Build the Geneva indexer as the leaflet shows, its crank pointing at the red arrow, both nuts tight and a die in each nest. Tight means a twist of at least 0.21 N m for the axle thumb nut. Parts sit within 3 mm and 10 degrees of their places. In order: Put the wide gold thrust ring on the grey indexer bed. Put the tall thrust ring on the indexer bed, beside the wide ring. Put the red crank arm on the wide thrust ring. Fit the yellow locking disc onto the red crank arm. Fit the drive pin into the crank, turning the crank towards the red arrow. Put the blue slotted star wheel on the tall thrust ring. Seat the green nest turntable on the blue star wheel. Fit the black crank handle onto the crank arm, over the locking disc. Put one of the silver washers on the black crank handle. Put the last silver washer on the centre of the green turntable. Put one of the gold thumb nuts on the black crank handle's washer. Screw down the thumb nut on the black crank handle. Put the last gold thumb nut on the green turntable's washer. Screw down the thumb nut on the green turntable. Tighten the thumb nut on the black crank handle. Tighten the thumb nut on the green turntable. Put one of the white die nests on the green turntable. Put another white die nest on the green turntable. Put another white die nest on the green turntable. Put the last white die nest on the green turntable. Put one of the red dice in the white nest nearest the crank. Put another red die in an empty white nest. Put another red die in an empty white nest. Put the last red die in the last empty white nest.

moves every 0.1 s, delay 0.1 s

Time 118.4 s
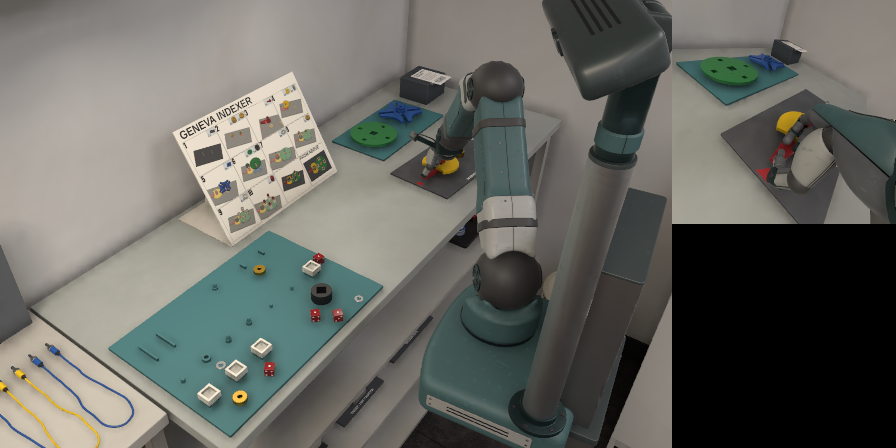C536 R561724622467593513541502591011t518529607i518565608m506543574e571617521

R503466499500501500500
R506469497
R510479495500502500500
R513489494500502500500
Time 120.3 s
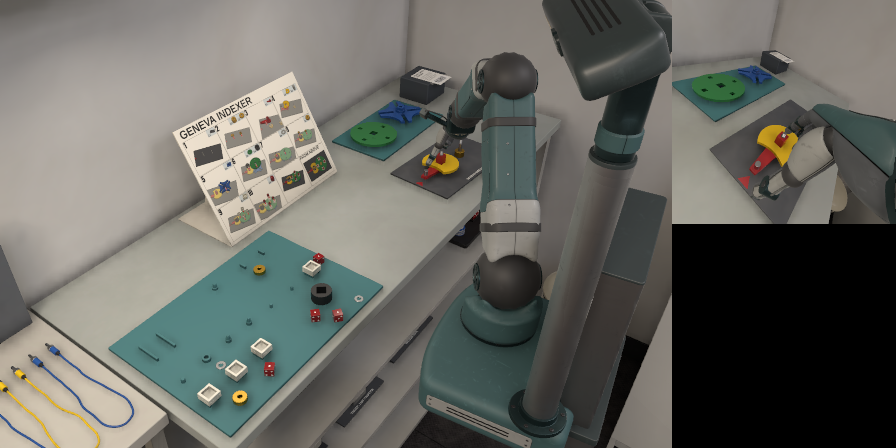C536 R566708619467593515544501590065t518493624i515602625m506543574e573610512

Ri500503499
hold
R497500497500499500500t500508502i500489502
R488500490500497499500t500512501
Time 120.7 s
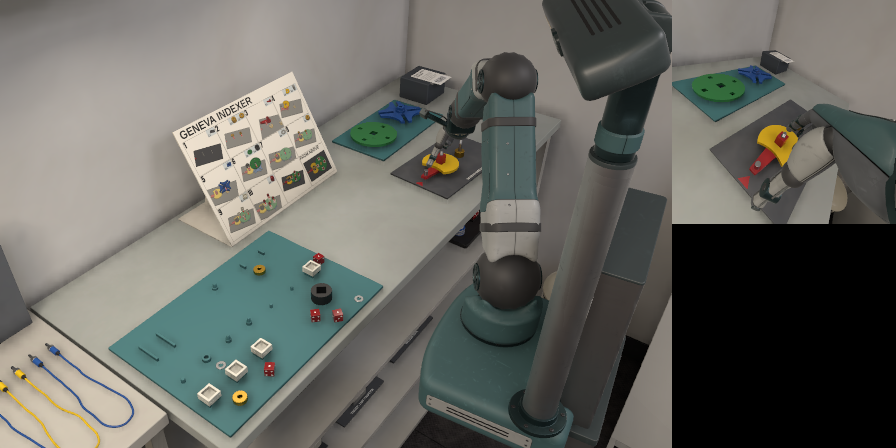C536 R566708619467593515544501590072t515488623i515606623m506543574e573609512

R478500481500494498500t500508501i500492501
R467499471501490497500t500504500i500496500
R460498466501488497500t500504500i500497500
R456499463501487497500i500497500m500500499
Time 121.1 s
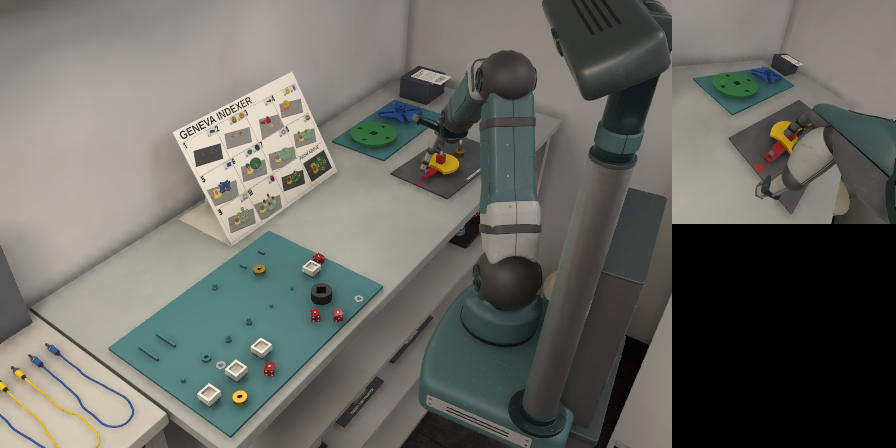C536 R558708612469594512536500593056t515498625i515594626m506543574e571606507

R455500463501486497500t500501500i500499500
R454499463501485496500t500502500i500498500m499500500
R454499463501485496500t500501500i499500500m500500501
R454499462501485497500t500503500i500498500
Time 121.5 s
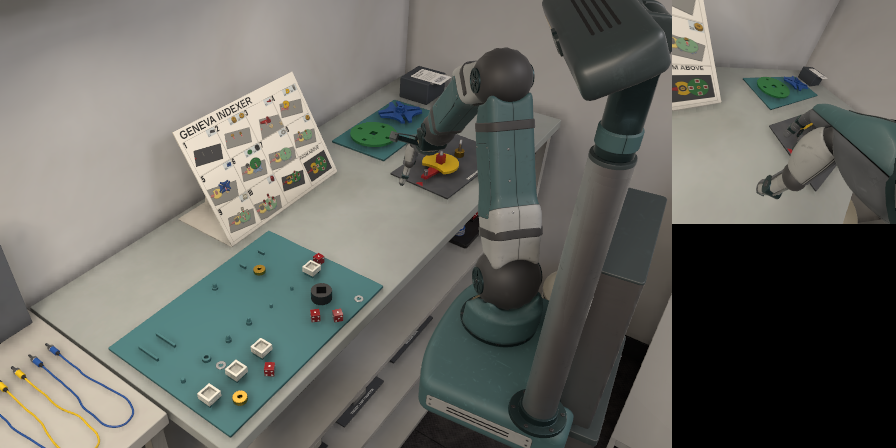C536 R540708596472596508516496599052t515501625i515591626m506543573e566602497

R454500462501484497500t499500500i500501500
R453499462501484497500t500499500
R453499462501483497500t500499500
R453499462502483497500
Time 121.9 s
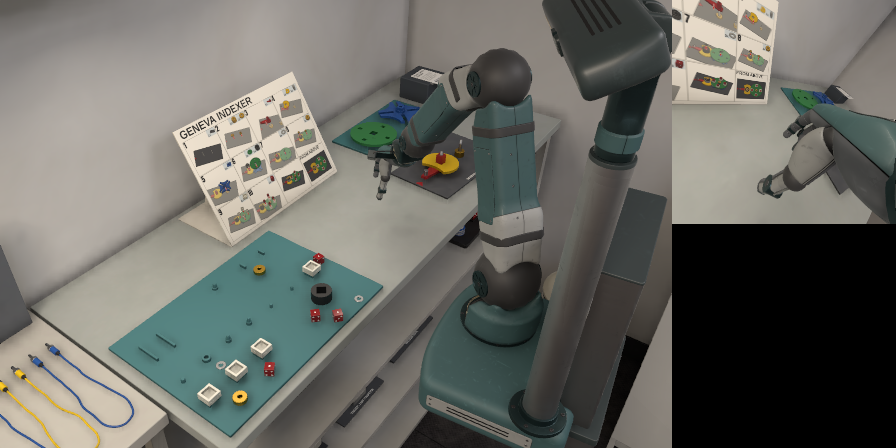C536 R523708580475597505493493600051t515502625i515591626m506543574e563599489

R453499462502483498500
R453500461502483498500
R453500461502482498500
R453499461503482498500
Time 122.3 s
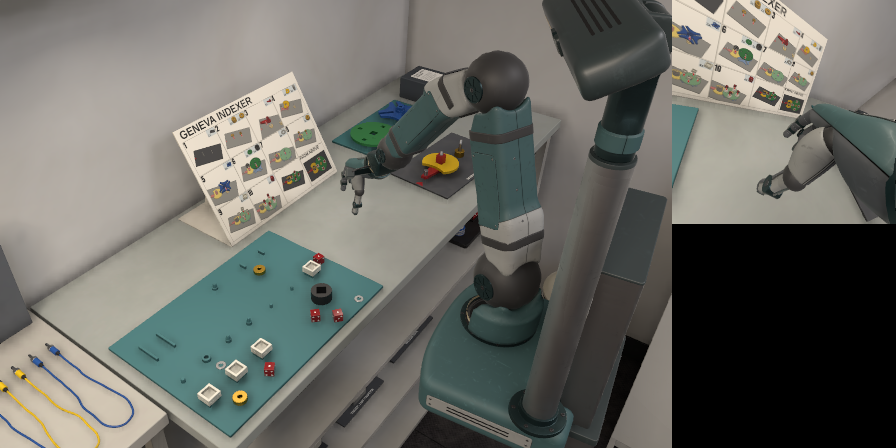C536 R504708565479598502469491595051t515502625i515592626m506543574e560598484

R453499461503482498500
R452499460503482498500
R452499459503482498500
R453499460503482498500
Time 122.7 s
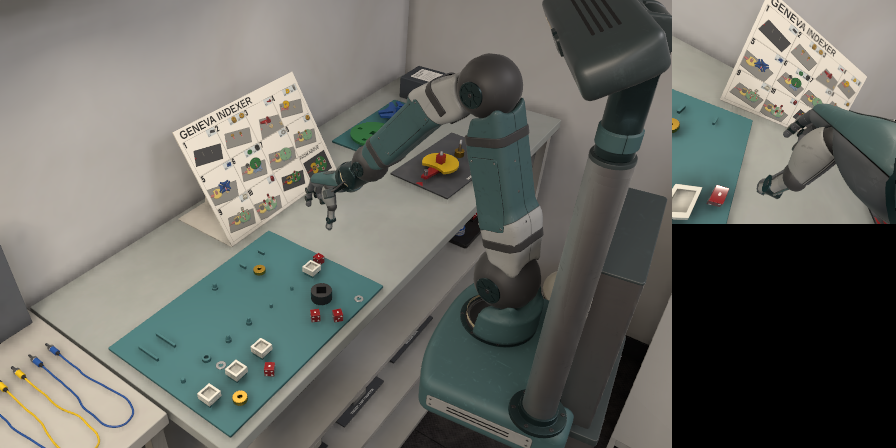C536 R486707550482598502445488583051t515502625i515592626m506543574e557598480

R453499459503482499500
R453499459503483499500
R453499459503483499500
R454500459503484499500
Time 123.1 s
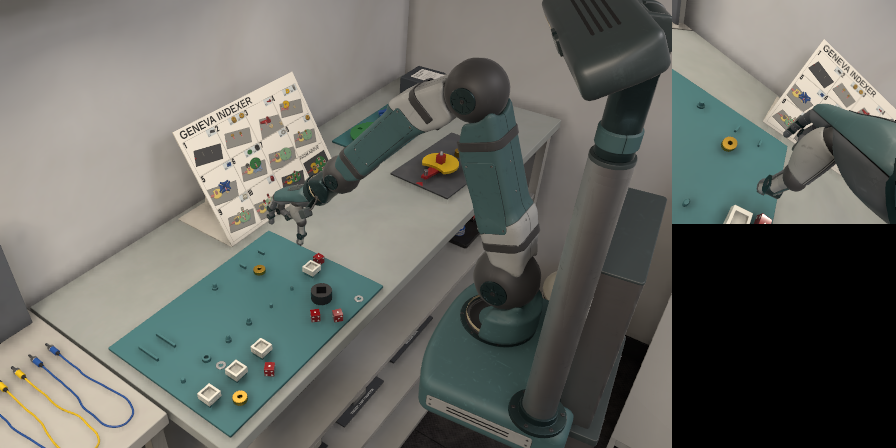C536 R468707534485599503425486565051t515502625i515592626m506543574e552599479

R454499459503484499500
R455499459503484499500
R454499459504485500500
R454500459504485500500
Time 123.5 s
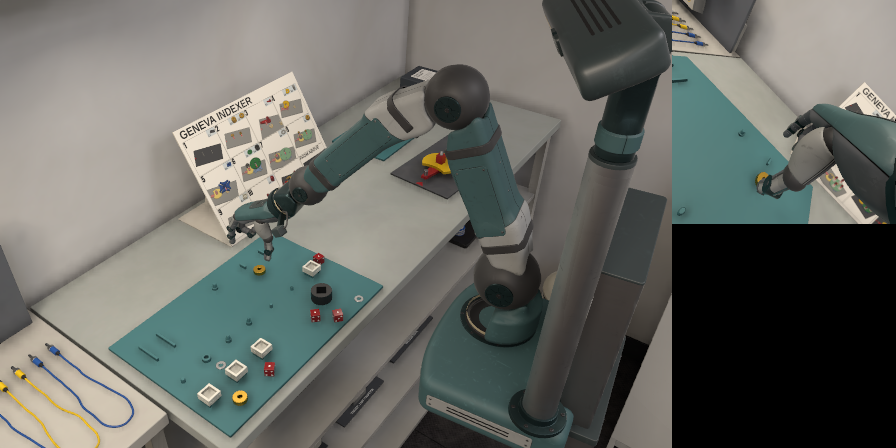C536 R450707518486599504412486545051t515502625i515592626m506543574e544601477

R455500459504486500500
R456499459504486500500
R456499459504487501500
R455499459504487501500
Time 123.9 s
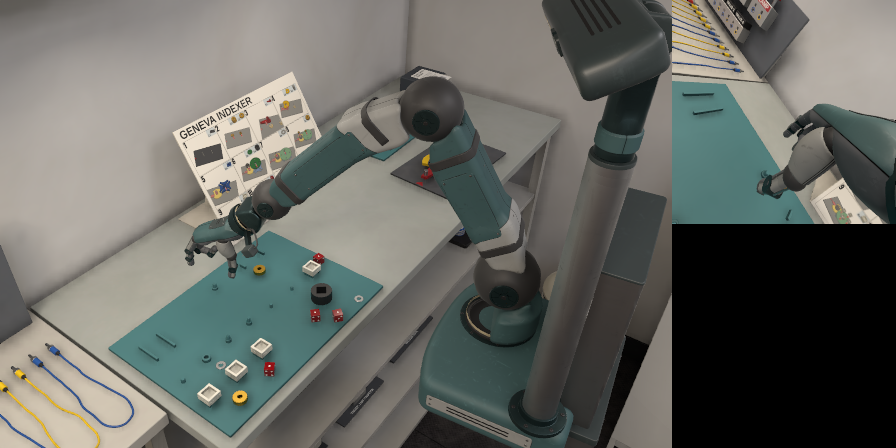C536 R431707502486599507404484525051t515502625i515592626m506543574e534605475

R455499460504487501500
R456499459504488500500
R456500459504488501500
R457500460504489501500
